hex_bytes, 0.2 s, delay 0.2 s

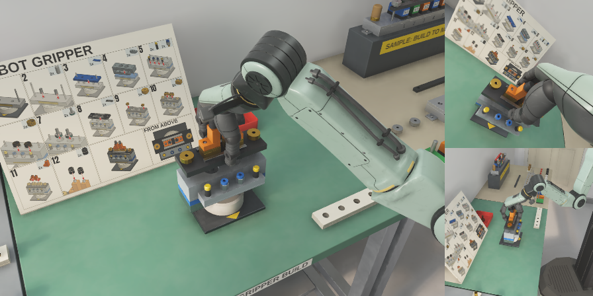R -6 520 602, 0 100 0, -46 0 89, 49, tips 19 20 149, 31 89 150, 9 89 150, -13 51 67. Camera 1524, 0 66 75, 100 1 0

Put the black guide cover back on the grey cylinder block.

7F57FE820800800800B2F800800800800800800800800800800800800
